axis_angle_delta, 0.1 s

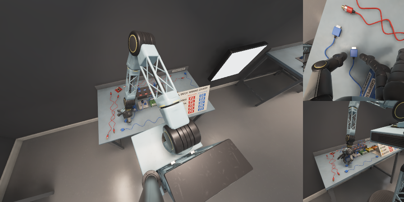R 473 262 900, -7 33 -94, 98 21 0, 35, tips 0 -31 176, 30 125 157, 0 28 178, -30 125 157. Camera 3 176 1890, 49 -21 -85, -40 -92 0

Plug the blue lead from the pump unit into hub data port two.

position: 0.1 0.0 -0.8; gripper: 3.6; thumb: 0.0 -0.1 0.1; index: 0.0 0.0 0.0; middle: 0.0 0.0 0.0; ring: 0.0 0.0 0.0
